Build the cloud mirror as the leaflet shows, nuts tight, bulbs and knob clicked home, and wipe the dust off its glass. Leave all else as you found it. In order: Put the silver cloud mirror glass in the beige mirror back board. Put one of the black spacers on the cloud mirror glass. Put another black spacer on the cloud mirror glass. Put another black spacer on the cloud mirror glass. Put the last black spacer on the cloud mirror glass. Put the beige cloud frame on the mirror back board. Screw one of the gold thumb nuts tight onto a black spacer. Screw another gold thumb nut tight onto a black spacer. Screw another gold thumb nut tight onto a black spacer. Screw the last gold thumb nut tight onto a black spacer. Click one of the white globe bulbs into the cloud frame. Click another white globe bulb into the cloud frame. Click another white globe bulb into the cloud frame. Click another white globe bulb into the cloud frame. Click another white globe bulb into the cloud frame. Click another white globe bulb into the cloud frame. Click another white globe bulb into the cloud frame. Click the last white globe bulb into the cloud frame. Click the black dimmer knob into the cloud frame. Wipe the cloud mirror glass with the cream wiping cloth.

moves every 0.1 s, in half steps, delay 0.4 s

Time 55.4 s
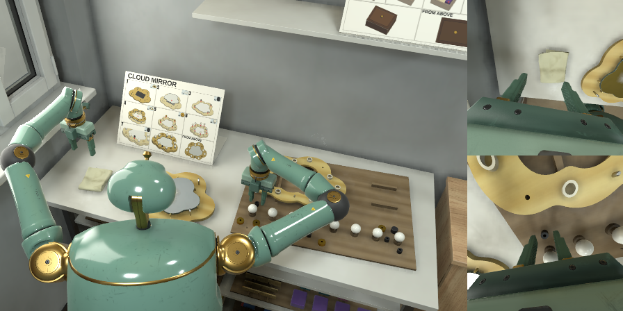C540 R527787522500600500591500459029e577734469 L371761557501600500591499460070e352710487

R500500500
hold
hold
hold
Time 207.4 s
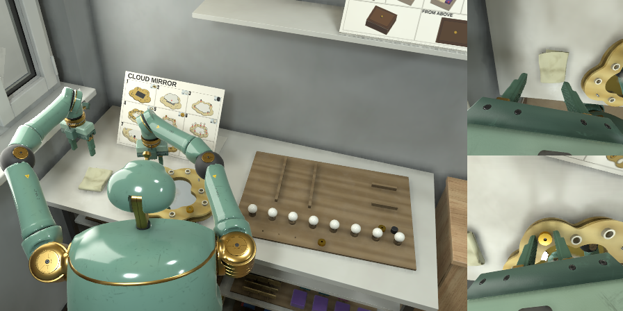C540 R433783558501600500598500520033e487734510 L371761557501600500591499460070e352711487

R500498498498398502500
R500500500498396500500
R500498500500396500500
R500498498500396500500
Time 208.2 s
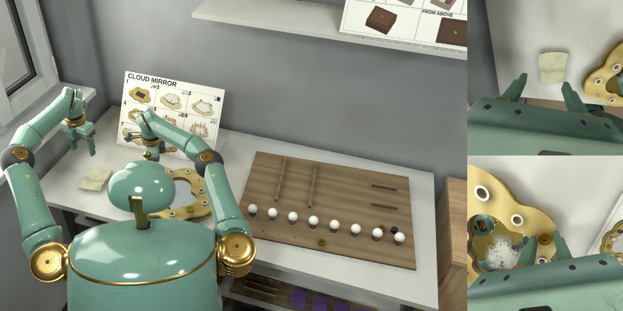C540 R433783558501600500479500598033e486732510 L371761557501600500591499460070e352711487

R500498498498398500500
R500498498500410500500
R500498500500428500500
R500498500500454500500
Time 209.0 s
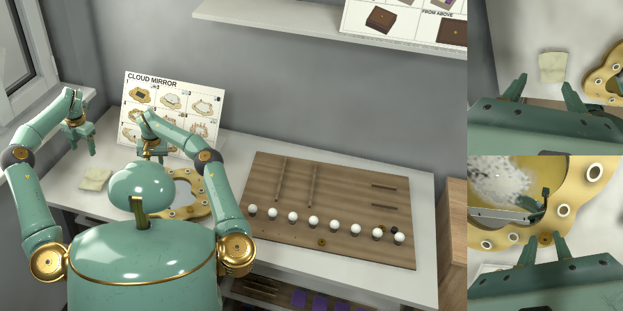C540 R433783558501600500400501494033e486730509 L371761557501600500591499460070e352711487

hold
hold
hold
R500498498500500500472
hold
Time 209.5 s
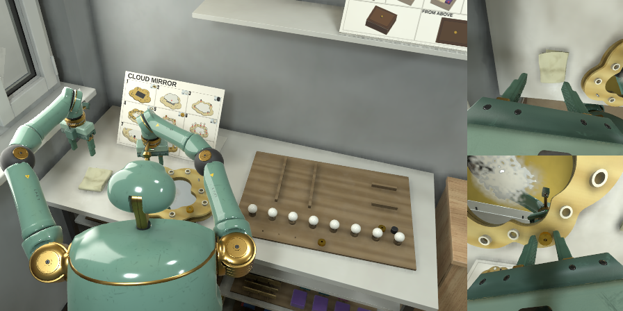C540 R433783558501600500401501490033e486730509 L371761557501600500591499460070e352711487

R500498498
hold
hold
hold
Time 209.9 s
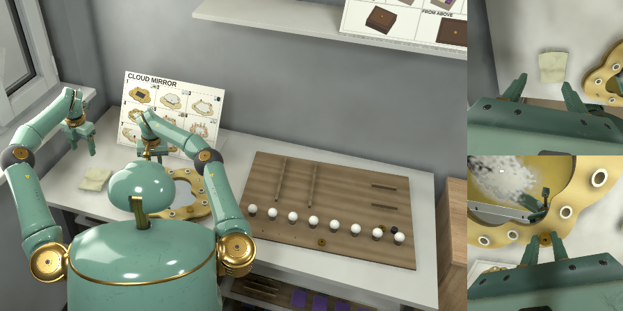C540 R433783558501600500400501490025e486730509 L371761557501600500591499460070e352711487

R500498498500512500500
R500498498500532500500
R500498498500558500500
R500498498500584500500
R500498498500600500500
R502498498502604500500e504510504
R502498498502604500500
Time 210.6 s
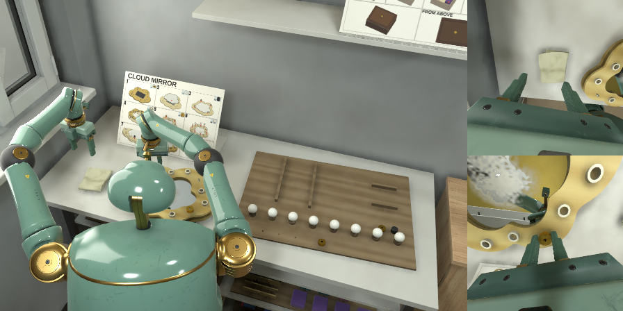C540 R433783558501600500400501502025e486730509 L371761557501600500591499460070e352711487

R500498498500604500500
R500498498500604500500
R500498498500604500500
R500498498500604500500
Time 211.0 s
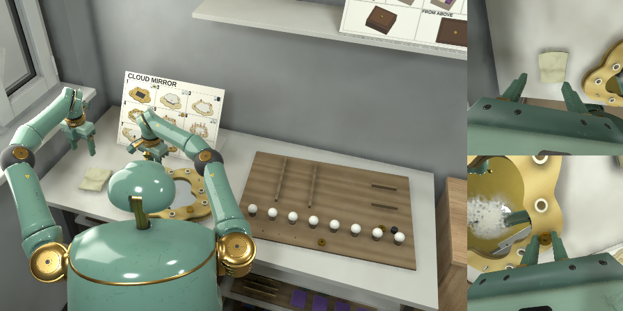C540 R433783558501600500425501566025e486731509 L371761557501600500592499460070e352711487

R502498498502604500500
R502498498502604500500
R500498496500604500500
R500498496500604500500
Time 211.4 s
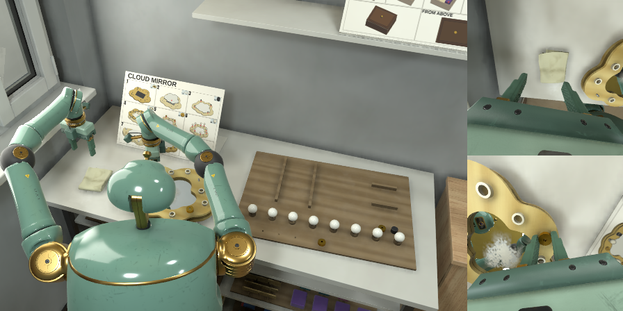C540 R433783558501600500494501600025e486732509 L371761557501600500591499460070e352711487

R500500496500604500500
R500500496500604500500
R500500496500604500500
R500500496500604498500
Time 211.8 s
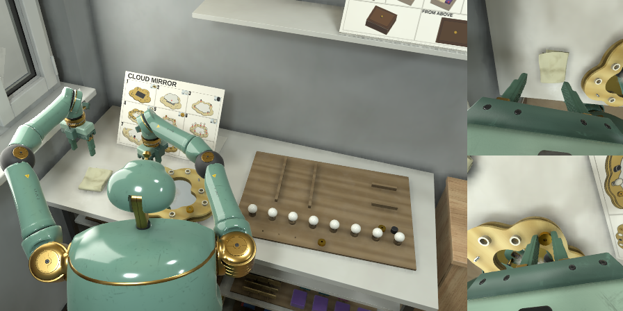C540 R433783559500600500567500574025e487733510 L371761557501600500591499460070e352711487

R500500496500604498500e500514502
R500500496500604500500
R500500496500602500500
R500500496500604500500
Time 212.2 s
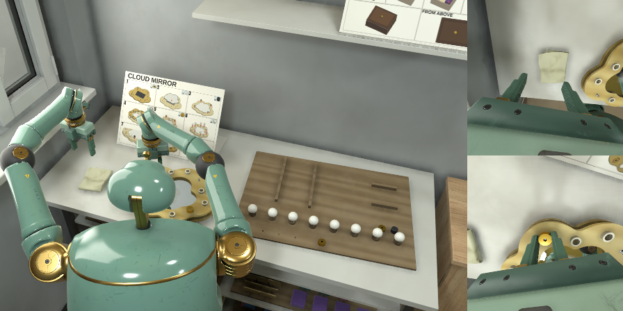C540 R433783559500600500600500504025e487734510 L371761557501600500591499460070e352711487

R500500496500604500500
R500500498500604500500
R500500498500604500500
R500500498500604500500
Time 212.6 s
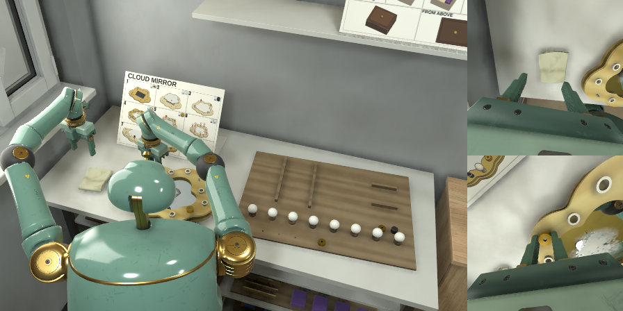C540 R433783559500600500574500432025e487736511 L371761557501600500591499460070e352711487

R500500498500604500500
R500500498500604500500
R500500498502604500500
R500500498502590500500
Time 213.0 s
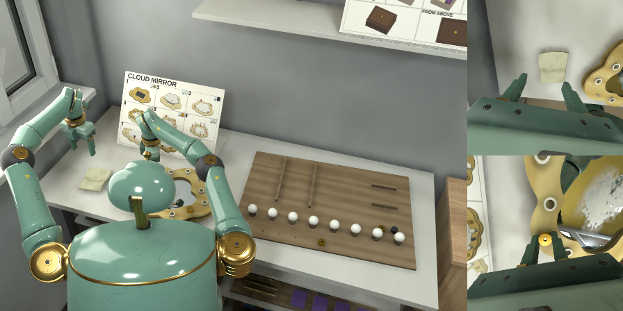C540 R434783558501600500503500400025e487738511 L371761557501600500591499460070e352711487

R500500498500570500500
R500500498500544500500e498512500
R500500498500520500500
hold
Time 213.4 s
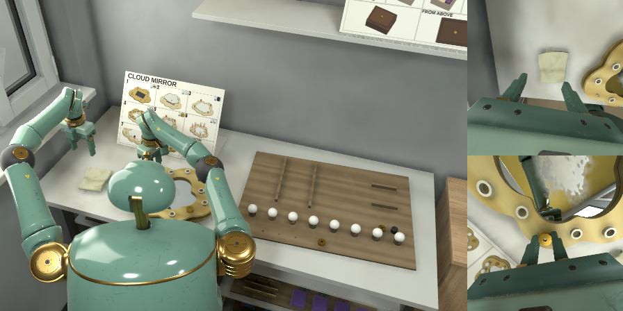C540 R434783558500600500431500428025e487739511 L371761557501600500591499460070e352711487

hold
hold
hold
R500500498500498500514
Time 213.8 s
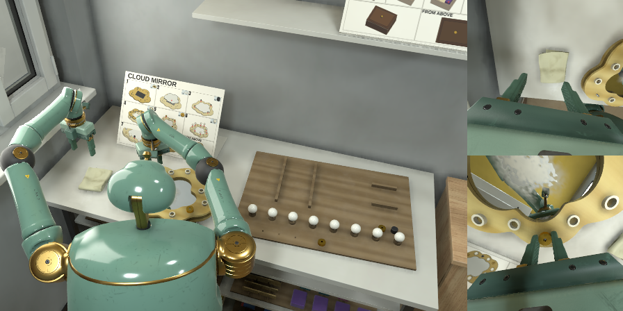C540 R433783558500600500410500457025e486741511 L371761557501600500591499460070e352711487

R500500498500498500508
R500500498500500500500
hold
R502496498500488500500
R502496500500466500500
R500498500500440500500
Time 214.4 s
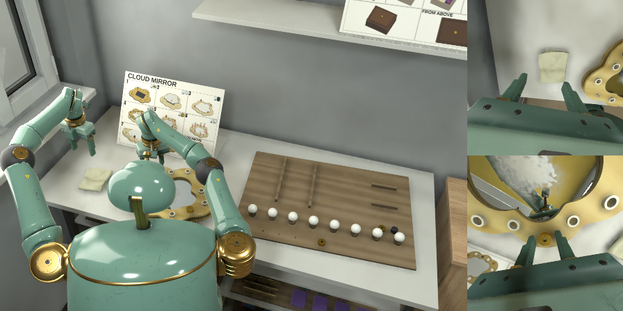C540 R433784558500600500410500457033e486741511 L371761557501600500591499460070e352711487

R500498498500416500500
R500498498500402500500
R500498500500398502500
R500498498500396500500
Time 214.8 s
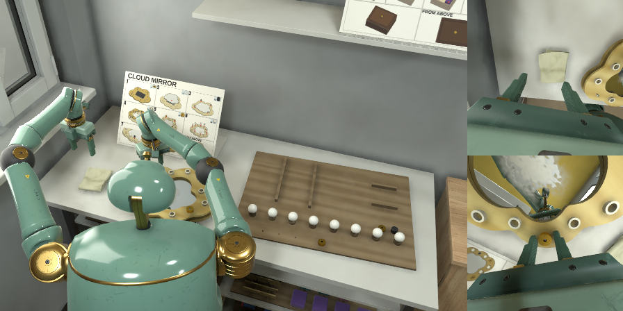C540 R434783558501600500415500447033e486741511 L371761557501600500591499460070e352711487

R502498498500396500500
R500498498500396500500
R500498500500396500500
R500498500500396500500
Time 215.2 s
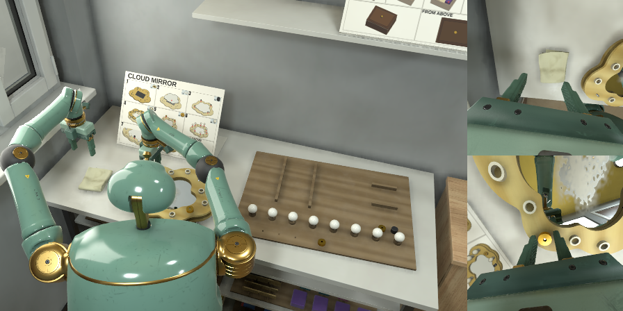C540 R433783558500600500479500402033e487738511 L371761557501600500591499460070e352711487

R502498500500396500500
R502498498500396500500
R500498498500396500500
R500498498500398500500
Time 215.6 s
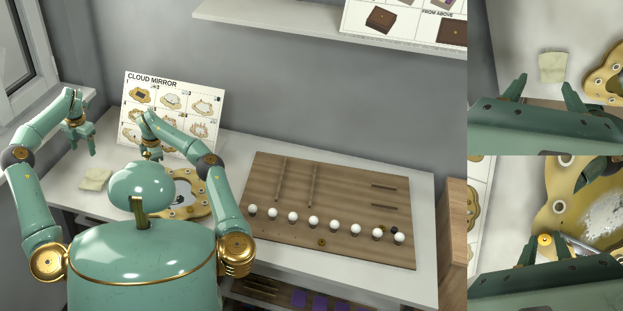C540 R433783558500600500555500417033e487736510 L371761557501600500591499460070e352711487

R500498498500396502500
R500498500500396502500
R500498500500396500500
R500498498500396500500
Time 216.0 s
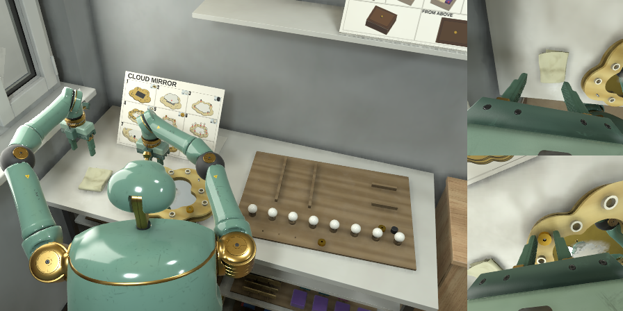C540 R433783558501600500598499480033e487734510 L371761557501600500591499460070e352711487

R500498498500396500500
R500498500500398500500
R500498498500396500500e498502500
R500498498500396500500
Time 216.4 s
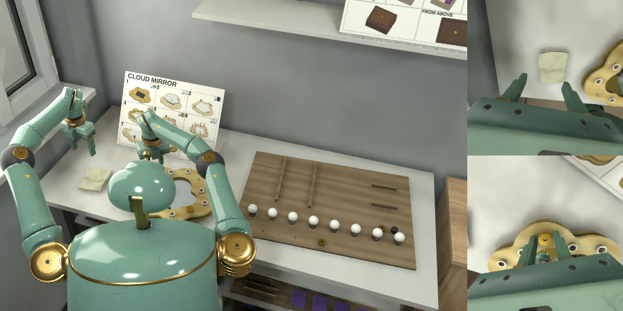C540 R433783558500600500588500548033e487733510 L371761557501600500591499460070e352711487

R502500498500396500500
R500500498500398500500
R500498500500398500500
R500496498498396500500
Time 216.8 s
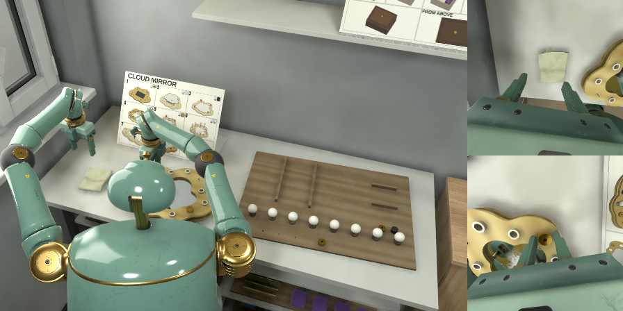C540 R433783558500600500528500596033e487733510 L371761557501600500591499460070e352711487

R502498498498396500500
R500500498500396500500
R500498498500396500500
R502498498500408500500
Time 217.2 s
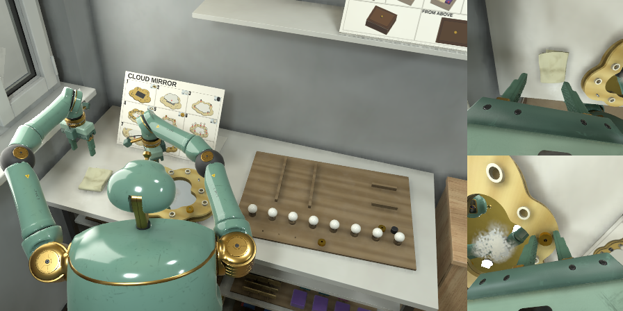C540 R433783558500600500451500587033e487732509 L371761557501600500591499460070e352711487

R500498498500430500500
R500498500500456500500
R500498500500480500500
hold
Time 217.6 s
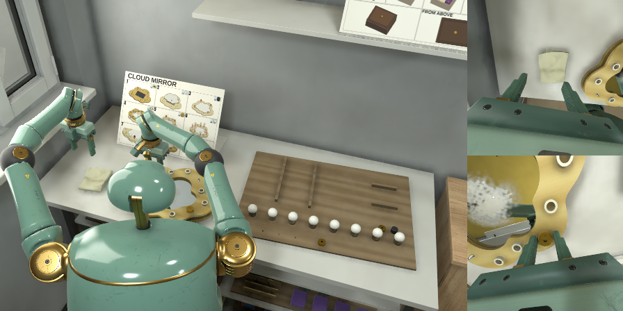C540 R433783558501600500404501526033e486731509 L371761557501600500591499460070e352711487

hold
R500498498500502500495
hold
hold
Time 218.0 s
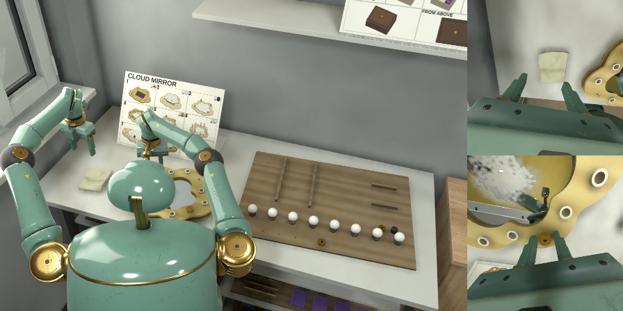C540 R433783558500600500401500490033e486730509 L371761557501600500591499460070e352711487

hold
R502498498500500500472
hold
hold
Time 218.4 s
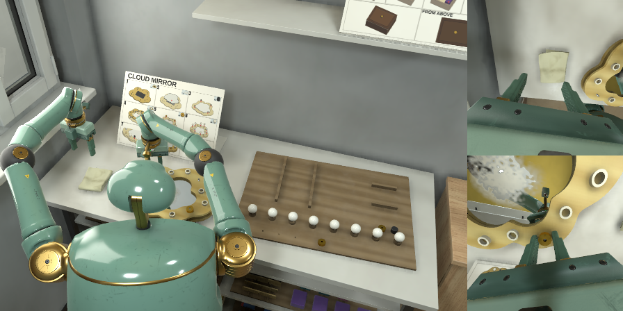C540 R433783558500600500400500490028e486730509 L371761557501600500591499460070e352711487

hold
hold
hold
R500498498500512500500
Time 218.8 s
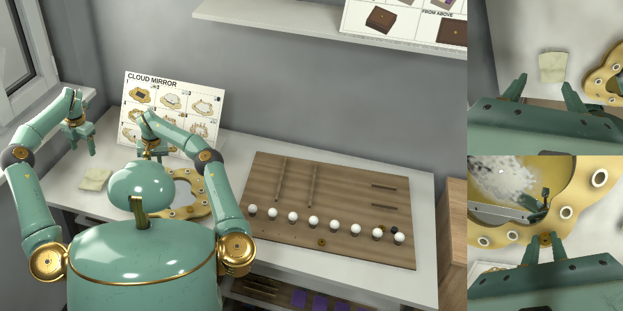C540 R433783558500600500400500490023e486730509 L371761557501600500592499460070e352711487

R500498498500532500500
R502498498500558500500
R502498498500584500500
R502498498500600500500
R502498498500604500500
R502498498500604500500e502510504
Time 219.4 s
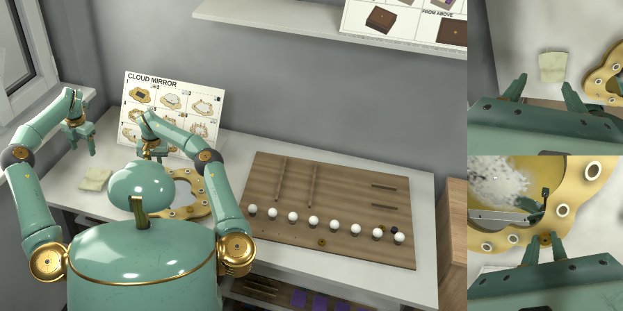C540 R433783558500600500400500508023e486730509 L371761557501600500591499460070e352711487

R502498498500604500500
R502498498500604500500
R502498498500604500500
R502498498500604498500
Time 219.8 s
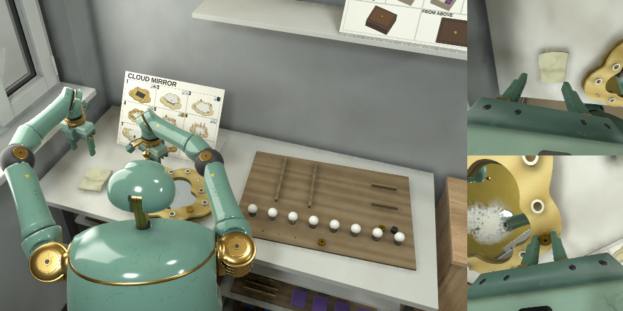C540 R433783558500600500432500573023e486731509 L371761557501600500592499460070e352711487

R502498498500604498500
R502498498500604500500
R502498496500604500500
R502498496500604500500
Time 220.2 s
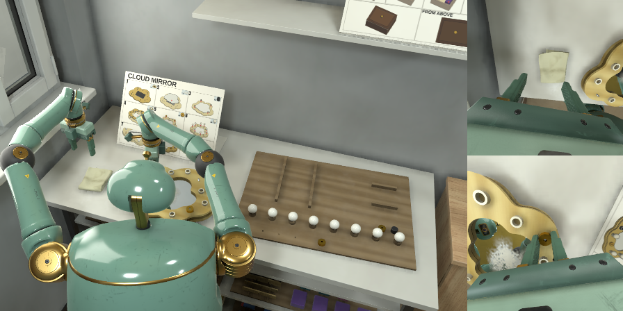C540 R433783558500600500504500600023e487732510 L371761557501600500592499460070e352711487

R502498496500604500500
R502498496500604498500
R502498496500604498500
R502498496500604500500e500512504
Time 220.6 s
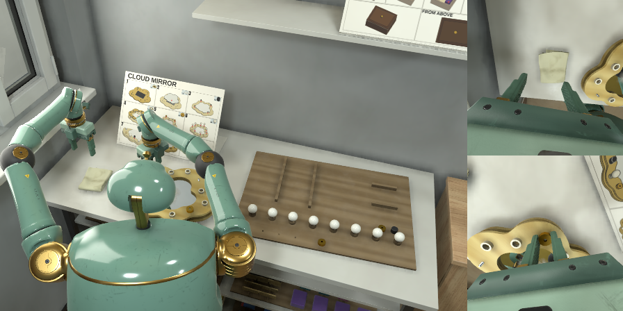C540 R433783559500600500574500567023e487733510 L371761557501600500591499460070e352711487

R502498496500604500500
R500500496500604500500
R500500496500604500500
R500500496500602500500
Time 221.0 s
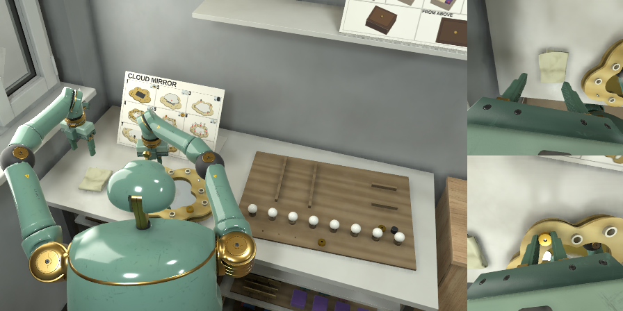C540 R433783559500600500600500495023e487734510 L371761557501600500591499460070e352711487

R500500496500604500500
R500500496500604500500
R500500496500602500500
R500500496500604500500
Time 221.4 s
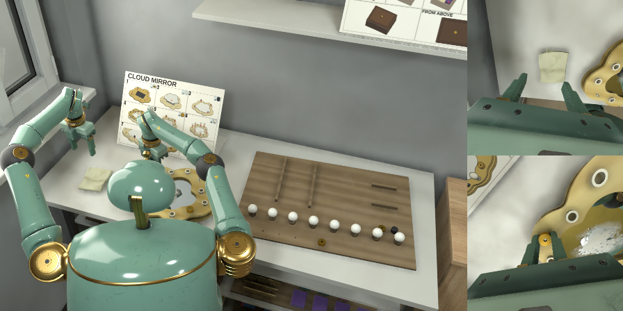C540 R433784559500600500566500425023e487736510 L371761557501600500591499460070e352711487

R500500496500604500500
R500500498500604500500
R500500498500604500500e496516502
R500500498500592500500
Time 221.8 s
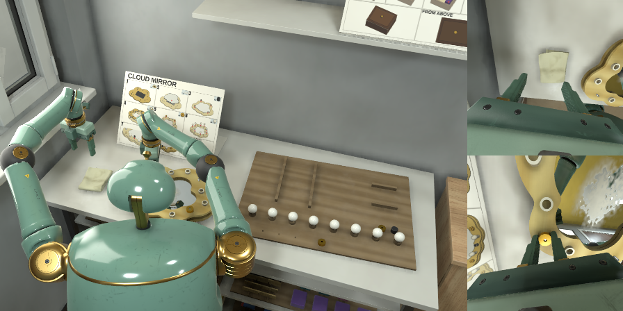C540 R434784558500600500494500400023e487738511 L371761557501600500591499460070e352711487

R500500498500572500500
R500500498500546500500
hold
hold
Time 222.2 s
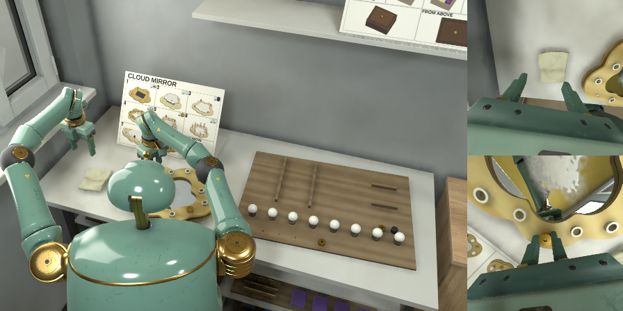C540 R434784558500600500425500434023e487740511 L371761557501600500591499460070e352711487

R500500498500500500500
hold
hold
R500500498500500500514
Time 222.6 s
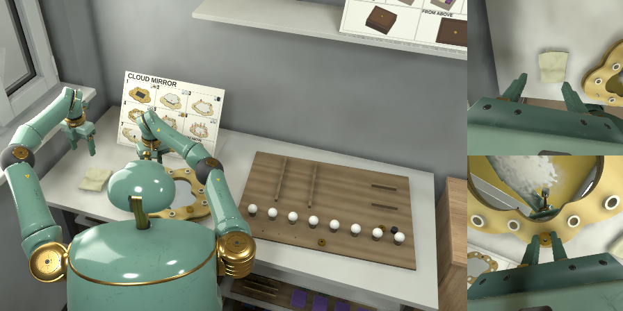C540 R433784558500600500410500457023e486741511 L371761557501600500591499460070e352711487

R500498498500500500510
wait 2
R500498500500486500500
R500498500500466500500
R500498498500440500500
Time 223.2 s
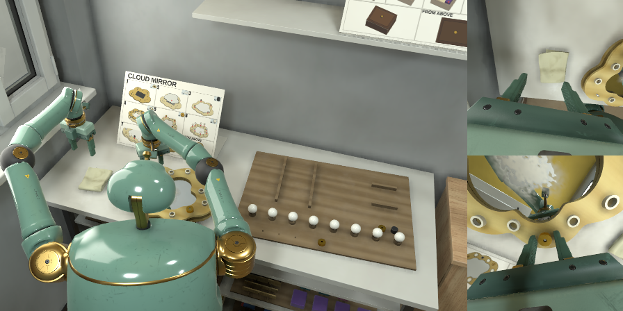C540 R433784558500600500410500457033e486741511 L371761557501600500591499460070e352711487

R500498498500414500500
R502498498500398500500
R502498498500394500500
R500498500500394502500
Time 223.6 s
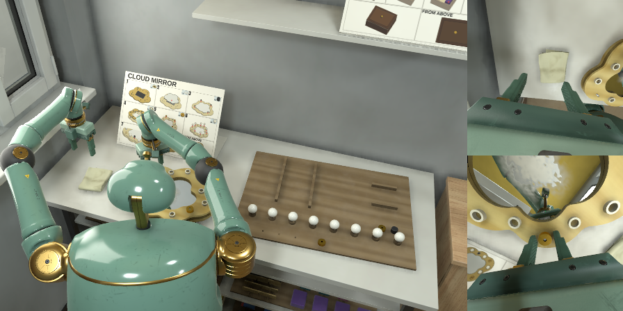C540 R433784558500600500415500447033e486741511 L371761557501600500591499460070e352711487

R500498500500394502500
R500498498500394500500
R500498498500394500500
R500498498500394500500
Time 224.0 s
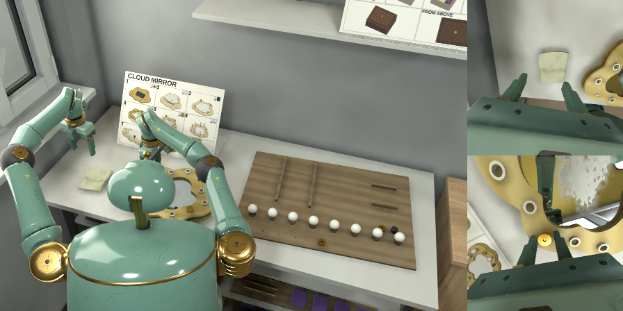C540 R433784558500600500482500402033e487738511 L371761557501600500591499460070e352711487

R502500498500394500500
R502498498500394500500
R500498500500394500500
R500498500500394500500
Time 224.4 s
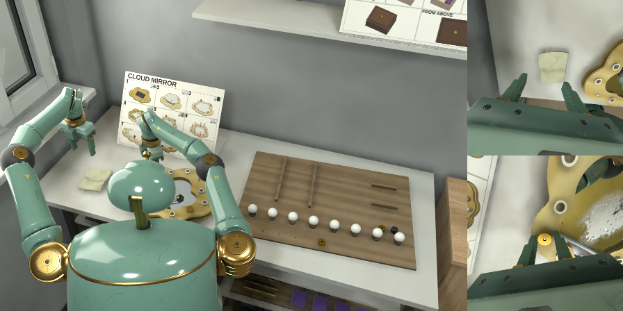C540 R433784558500600500550500413033e487737510 L371761557501600500591499460070e352711487

R500498498500394500500
R500498498500394502500e502500502
R500498500500394502500
R502498500500394500500
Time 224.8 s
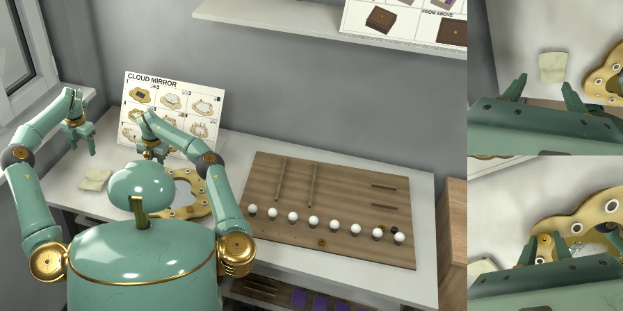C540 R433784558500600500597499476033e487735510 L371761557501600500591499460070e352711487

R500498498500394500500
R500498498500394500500
R500498498500394500500
R500498498500406500500
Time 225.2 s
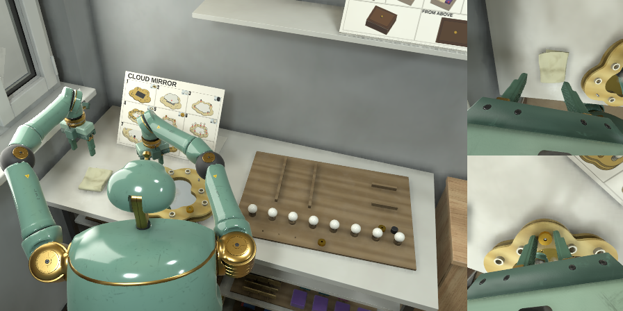C540 R433784558500600500584500554033e487734510 L371761557501600500591499460070e352711487

R500498500500428500500
R500498500500454500500
R500498498500480500500
hold
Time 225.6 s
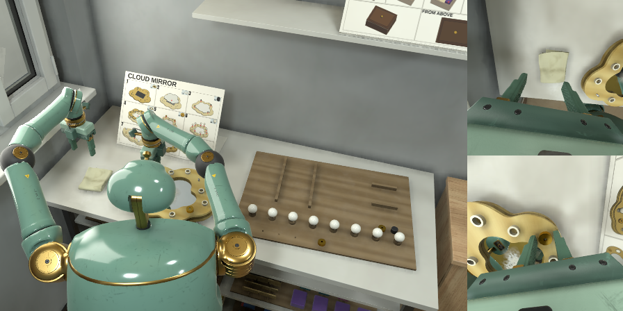C540 R433784558500600500519500598033e487732510 L371761557501600500591499460070e352711487

hold
R502498500500502500495
hold
hold
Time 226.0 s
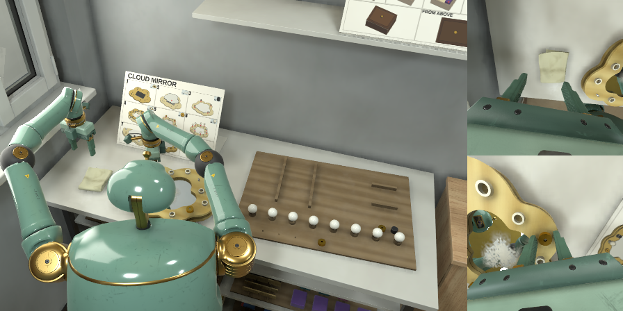C540 R433784558501600500481500598033e486732509 L371761557501600500591499460070e352711487

hold
R500498498500500500472
hold
hold
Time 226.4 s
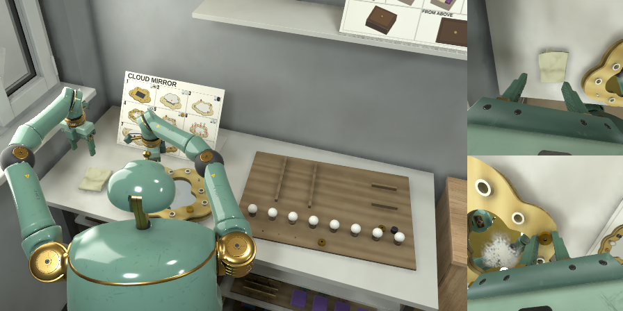C540 R433784558501600500482500598028e486732509 L371761557501600500591499460070e352711487

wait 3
R500498498500512500500
R500498498500534500500
R500498498500560500500
R500498498500586500500
